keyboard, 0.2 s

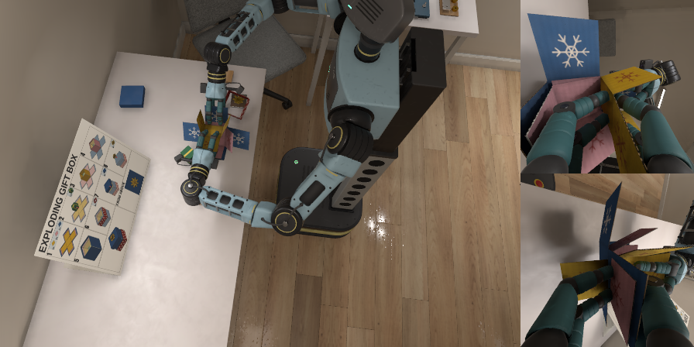R -125 1171 658, -6 75 -66, -7 -67 -74, 0, tips 18 3 124, 19 10 131, -19 9 131, -19 2 125. L -136 1165 597, 20 15 97, 2 -99 15, 0, tips 19 7 129, 19 -5 128, -19 -4 130, -19 8 131. Base. Camera 2118, 2 93 37, 100 -2 0

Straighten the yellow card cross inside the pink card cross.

R> middle 0 0 2
